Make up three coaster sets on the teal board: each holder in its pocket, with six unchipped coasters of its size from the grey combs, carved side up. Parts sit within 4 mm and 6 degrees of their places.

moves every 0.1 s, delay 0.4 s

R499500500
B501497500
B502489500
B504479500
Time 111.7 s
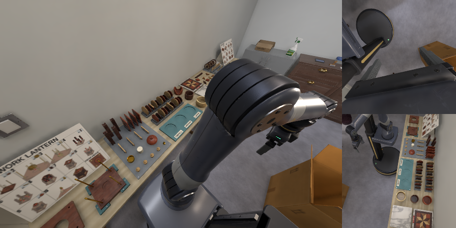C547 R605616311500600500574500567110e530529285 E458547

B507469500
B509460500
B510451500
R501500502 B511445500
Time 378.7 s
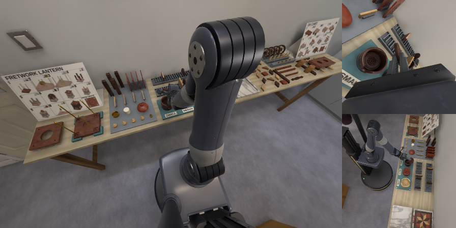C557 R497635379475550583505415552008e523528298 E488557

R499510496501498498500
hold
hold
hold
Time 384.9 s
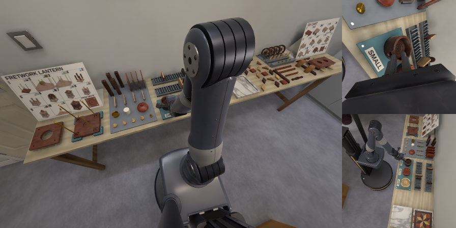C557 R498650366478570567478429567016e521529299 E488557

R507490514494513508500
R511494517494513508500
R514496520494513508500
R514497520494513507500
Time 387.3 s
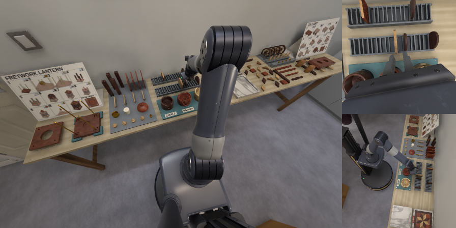C558 R529642414489589544589489544024e534540321 E488557

R498509503
hold
R500499499
hold
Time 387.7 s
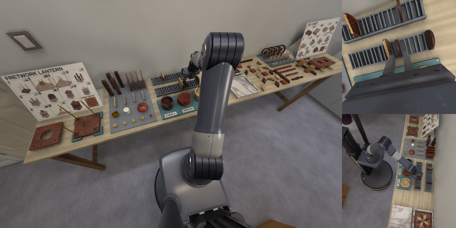C558 R532646421488591539595499532024e536545328 E488557

hold
hold
hold
R500498498
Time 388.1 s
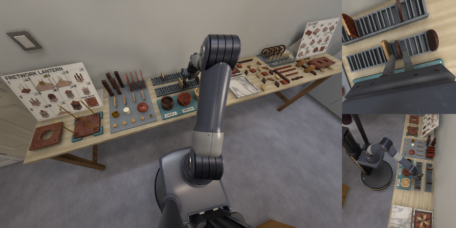C558 R532648422488591539595500531024e536547330 E488557

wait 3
R500503501
R500507503
R499510504
R498511504
R498512504
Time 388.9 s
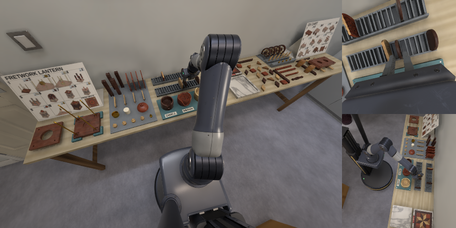C558 R531648422488591539595500531024e536547330 E488557

R498512504
R499509504
R499505502
hold
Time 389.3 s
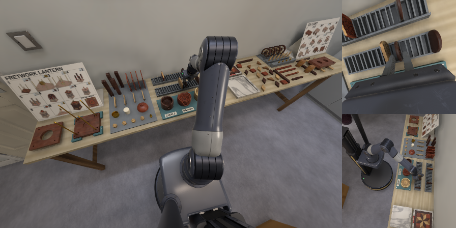C558 R531653424488591539595500531024e535550333 E488557

R500500499
hold
hold
R500499499500499500476
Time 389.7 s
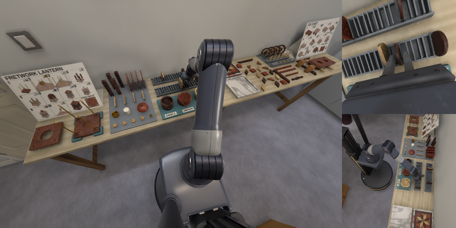C558 R530656425488591539595500531024e535552335 E488557

hold
hold
hold
hold
hold
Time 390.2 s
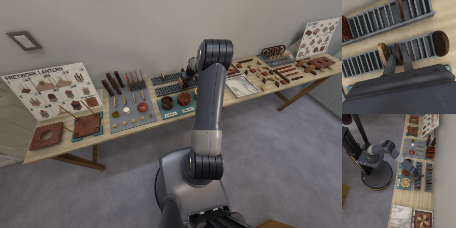C558 R530657425487591538595500532013e535552335 E488557

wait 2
R501486499
R501471498
R502460496
R502457495501500500500
R500460492505498498500
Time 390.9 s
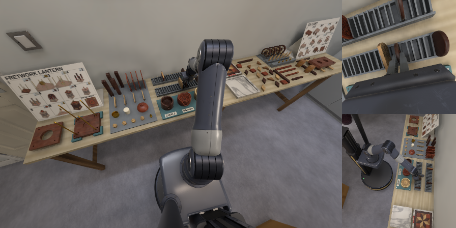C558 R530656425487592538595500532008e535551334 E488557

R498467488508495495500
R494477484510492493500
R491487483511490492500
R488495482510489492500
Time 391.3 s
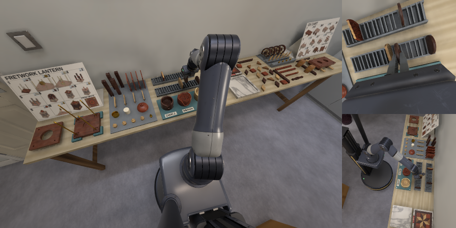C558 R531639424487591540595499532008e535543325 E488557

R488498481510489492500
R487499480510489492500
R487498480510489491500
R487499481509489491500
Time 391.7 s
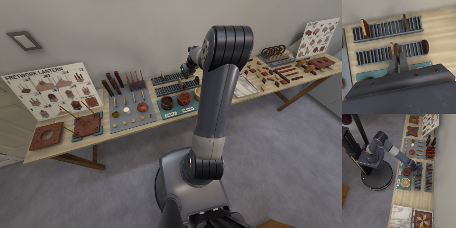C558 R528631418491586551590485541008e533537317 E488557

R486499481509489491500
R487500481510488491500
R487500481510488491500
R488501481510489491500
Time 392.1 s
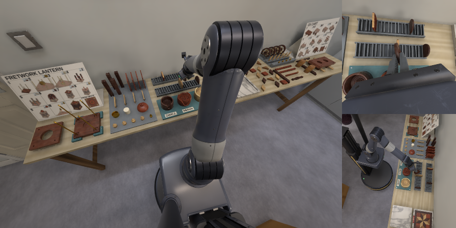C558 R522631409492577563577465553008e530531306 E488557

R487501481510489491500
R487502481509489491500
R487502481509489491500
R486502481509489491500
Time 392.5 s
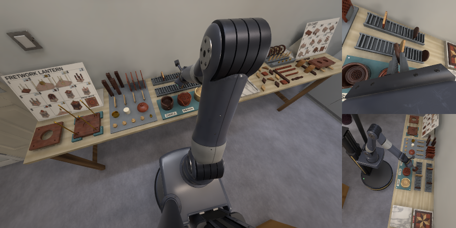C558 R516631401491569572561447559008e529529301 E488557

R486503481509489491500
R487503481510489491500
R488502481510489491500
R487502480509489491500
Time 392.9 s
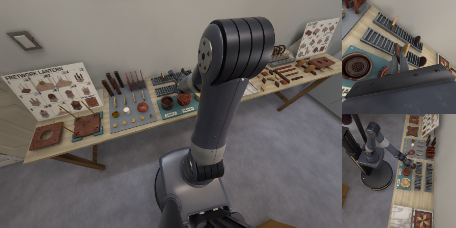C558 R511632394488560579545433559008e527528299 E488557

R487503480509489490500
R487507481510489490500
R488511483509490490500
R489518484508490489500
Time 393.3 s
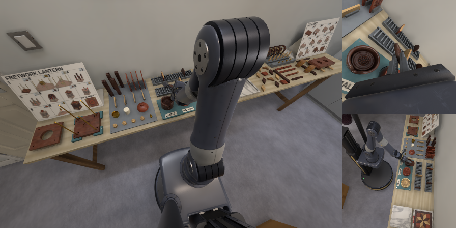C558 R504633384481550585522418553008e525528299 E488557

R491522485507490489500
R493522488505493492500
R495518492503496496500
R498510495
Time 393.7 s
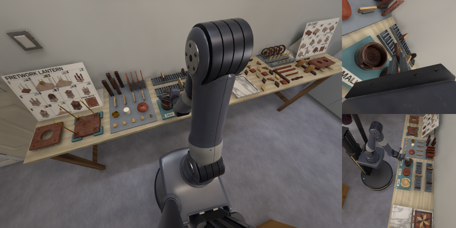C557 R498637377475541587501410543008e520532306 E488557

R500503498
hold
hold
hold
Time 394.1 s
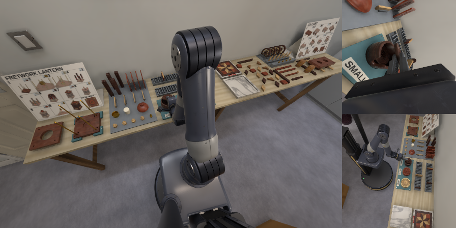C558 R496645372471539588488408537008e515538316 E488557

hold
R501500501
hold
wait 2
R501501499
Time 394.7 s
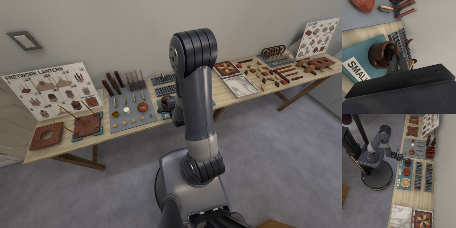C557 R496646372471538588488408536008e514539317 E488557

R501503498
R501504498
R501504499
R501504499
R500504499
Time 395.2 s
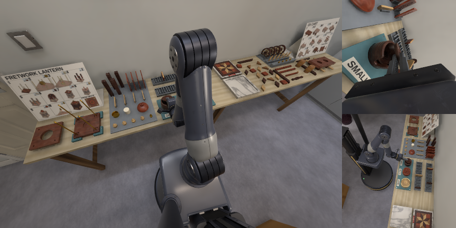C558 R496647372471539587488408537008e514540318 E488557

R500504500
R501504500
R501504500
R501504500
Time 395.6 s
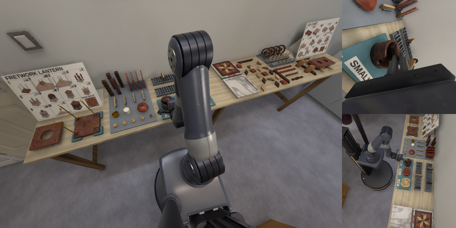C558 R496649371471539587488408537008e513541320 E488557

R500504500
R500504500
R500504500
R501504500
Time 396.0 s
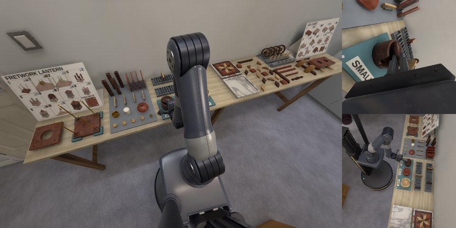C558 R496651372471539587488408537008e512544323 E488557

R501504500
R501503500
R500502500
R501502500
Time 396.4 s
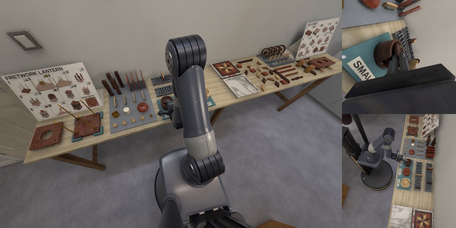C558 R496653372471538587488408537008e511546325 E488557

R501502500
hold
hold
R500500499500500500515
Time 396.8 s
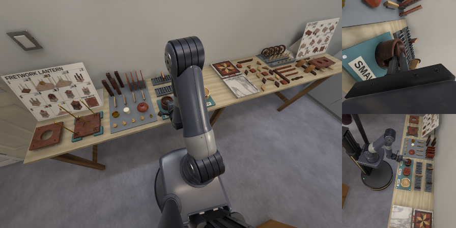C558 R496654372471538588488408536008e511547327 E488557

R500500499500500500509
hold
R501499500
hold
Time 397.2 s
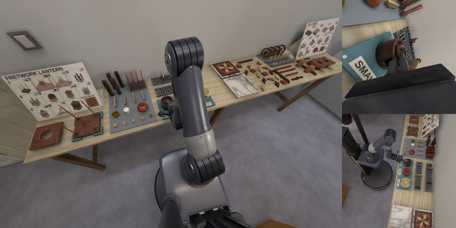C558 R496655372471538587488408537011e511548327 E488557

hold
R500500500494500498500
R500501500488500496500
R501500499486500495500
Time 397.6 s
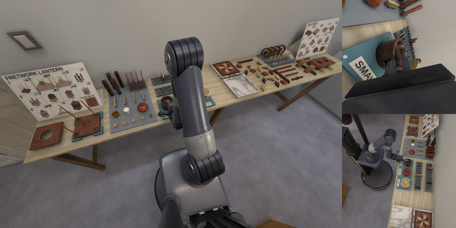C558 R496655372471539587488408537017e511548327 E488557

R501501499486500495500
R501501499486500495500
R501499499487500496500
R501496496492500497500
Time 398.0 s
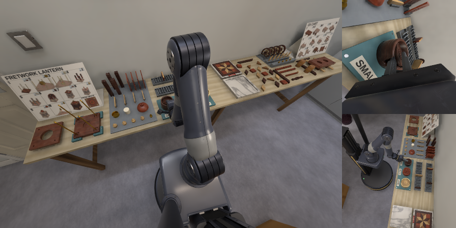C558 R496655372473552581483414549017e514540319 E488557

R502495494
R503494493
R504493492
R504491491
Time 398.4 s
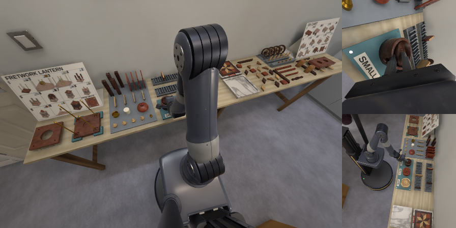C558 R496655372476566571479425563017e517534310 E488557

R504491490
R503491491
R503492492
R502495495
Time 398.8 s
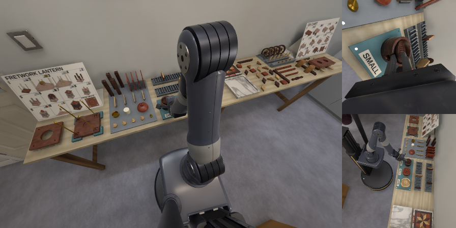C558 R497652368477567571478425563017e519532305 E488557

hold
hold
R500493502498504504507
R500486505496508508500
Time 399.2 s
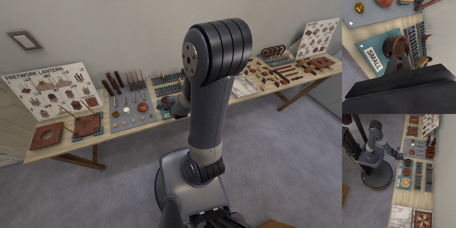C557 R498649365477566571478425563017e521529300 E488557

R501484509495511510500
R504487514494512510500
R508490522494513509500
R511493527494513508500
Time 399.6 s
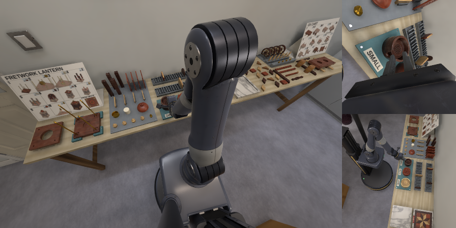C558 R498647366477567570484426565024e522529298 E488557

R513495529494513508500
R514496531495514508500
R514497531495514508500
R513497532495513508500
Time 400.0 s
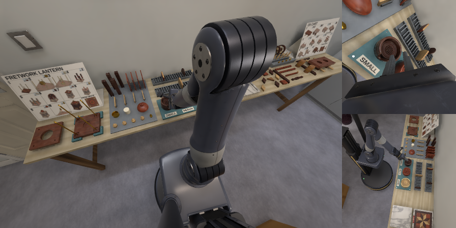C557 R501641375481571568510432573024e525527295 E488557

R514496532495513508500
R515495533495513508500
R515495532495513508500
R515496533495513509500
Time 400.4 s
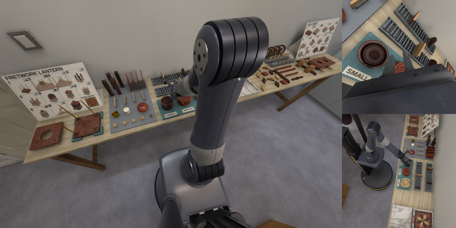C557 R506640389486574566533441574024e526529301 E488557

R515497534496513509500
R515498535496513509500
R515500535495513509500
R516501536495513509500
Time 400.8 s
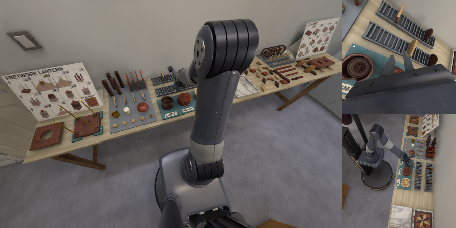C558 R512638403488578562554453569024e527532308 E488557

R516502537495512509500
R516503537495512510500
R517503538496512510500
R516503537497512509500
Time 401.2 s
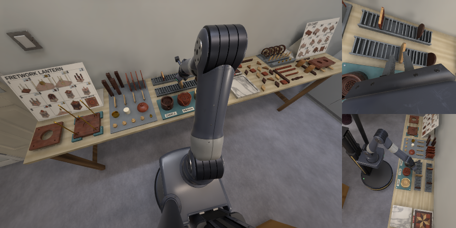C558 R519638419489581558573466560024e530538319 E488557

R516503537497512509500
R516505537497511510500
R513509533496510510500
R509514529495510509500
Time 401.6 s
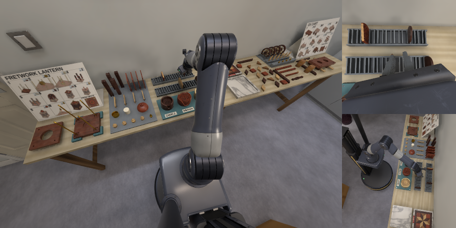C558 R526640436488583555586482547024e533548331 E488557

R504516520497506506500
R500515512499502502500
R498508505
hold
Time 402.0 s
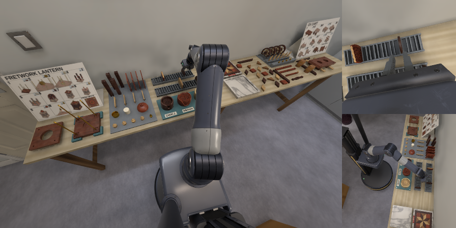C558 R531644450484585551594498533024e537561343 E488557

R500499499
hold
hold
hold
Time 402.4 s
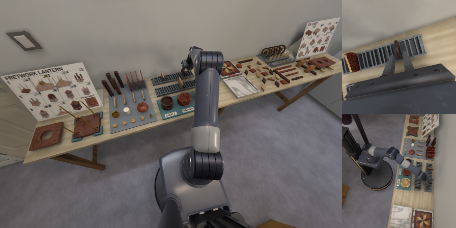C558 R531649454484585550595500531024e537567346 E488557

hold
R500498498
hold
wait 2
R499502501
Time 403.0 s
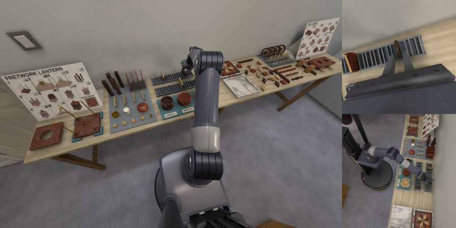C558 R531649454484585550595500532024e537566346 E488557

R499506503
R498509505
R497511506
R497512506
R498512505
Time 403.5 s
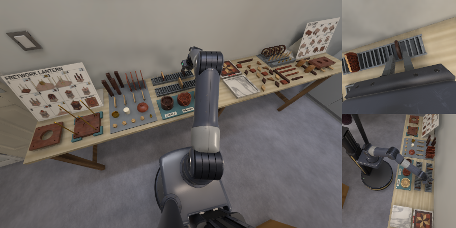C558 R531650454484585550595500532024e537567347 E488557

R499508504
R499505503
hold
R500500500
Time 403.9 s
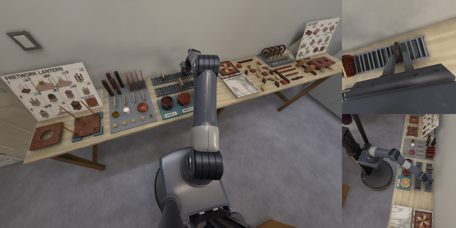C558 R529655457484585550595500532024e536573350 E488557

hold
hold
R500499499500500500476
hold
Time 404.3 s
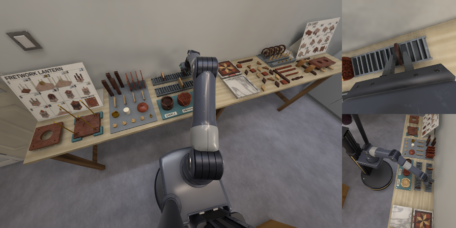C558 R529657458484585550595500532024e536575351 E488557

hold
hold
hold
hold
R501490499
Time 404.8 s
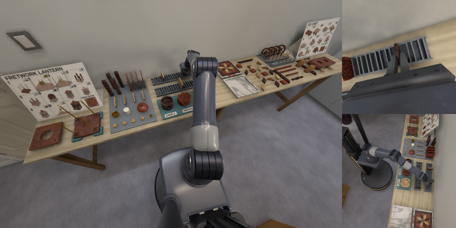C558 R529657458484585550595500532008e536575351 E488557

R501479498
R501466497
R501459495501500500500
R501456491503499498500
R500459486505497496500
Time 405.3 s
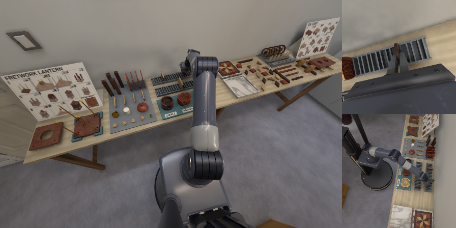C558 R529653458484585550595500532008e536573349 E488557

R495471479507494493500
R490483472509492491500
R487493467510491489500
R487497464509490489500
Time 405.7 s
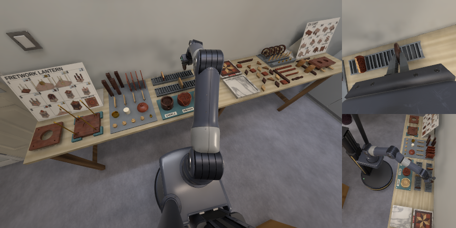C558 R529637455485583553594497533008e536564345 E488557

R487498464508490489500
R487499465508490489500
R487500466509490489500
R488500466509490489500
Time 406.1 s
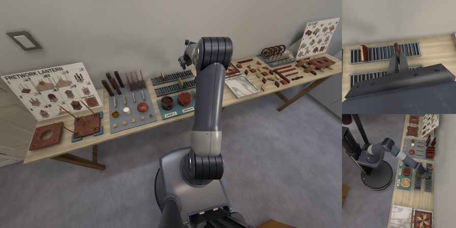C558 R525631443489577562588478542008e533549333 E488557

R488500467509490490500
R487500468509490490500
R488501467509490490500
R488502466509490489500
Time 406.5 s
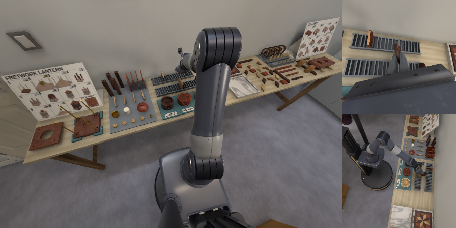C558 R518631426492569572573455551008e529538318 E488557

R488502466509489489500
R488502467508489489500
R488503468508490490500
R488503468509490490500
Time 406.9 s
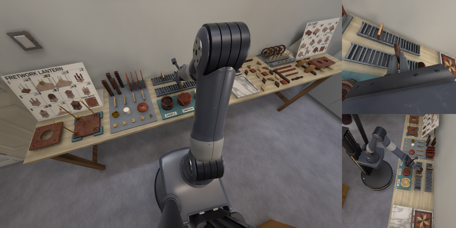C558 R513632412490560579557438554008e527533310 E488557

R489502467509489490500
R489502467509489490500
R489503468509489490500
R489504469509489490500
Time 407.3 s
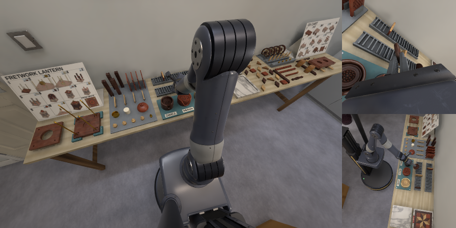C558 R508633398486551585537423552008e525531305 E488557

R489506470509489490500
R489510473509490489500
R489518478508490489500
R489524484507490489500
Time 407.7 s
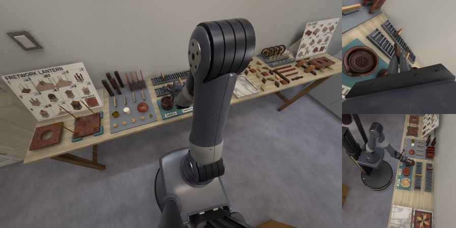C557 R502634384479542588515412545008e523530303 E488557

R491523488505493492500
R494518491503497496500
R497509495
R499503498500499500500
